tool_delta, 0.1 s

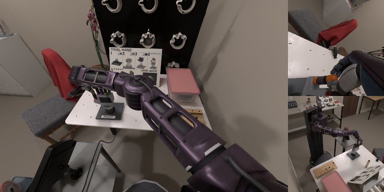R -299 418 445, 19 96 22, -74 -1 68, 14, tips 12 24 104, 18 49 106, 3 51 105, -10 44 102, -23 46 92. Base. Head -14 46. Camera 613, 0 72 70, 100 0 0

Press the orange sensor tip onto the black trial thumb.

R502500505500500500486t501507498i500494498m500498499r500500500l500500500 B500500500
